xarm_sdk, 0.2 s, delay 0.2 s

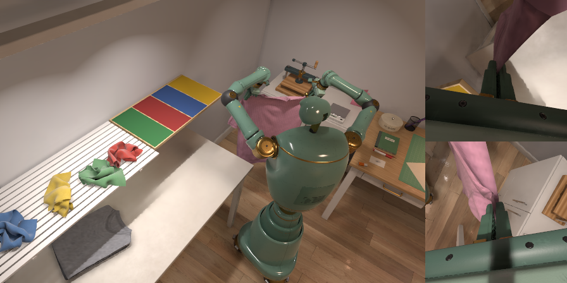R 515 -200 1189, 38 19 -91, 92 -3 38, 3. L 518 225 1192, 19 28 -94, -98 2 -19, 2. Base. Camera -940 753 2302, 69 -16 -70, -16 -98 8
right.set_servo_cartesian([515.5, -199.6, 1189.3, 157.2, -10.6, 92.6])
right.set_gripper_position(21)
left.set_servo_cartesian([517.7, 224.6, 1191.8, -168.5, 16.4, -88.1])
left.set_gripper_position(19)
base.move(0.0, 0.0, 0.0)

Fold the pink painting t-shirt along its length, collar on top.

right.set_servo_cartesian([516.1, -200.1, 1152.0, 157.6, -10.6, 92.6])
right.set_gripper_position(34)
left.set_servo_cartesian([518.4, 224.8, 1154.6, -168.6, 16.4, -88.1])
left.set_gripper_position(4)
base.move(0.1, -0.1, 0.0)
